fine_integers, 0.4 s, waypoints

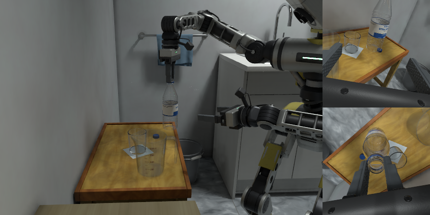R 344 -451 318, 0 0 -100, 94 35 0, 25. L 358 -244 223, -3 -98 -17, -100 3 0, 110. Camera 1140 230 539, -70 -64 -31, -68 74 0
34386,-45088,31825,-17943,-25766,-29,2509,35821,-24392,22306,13097,-13518,10957,10996

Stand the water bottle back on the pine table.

34109,-50091,31821,-17975,-25772,21,1936,35948,-21434,23167,13087,-13525,10954,11000
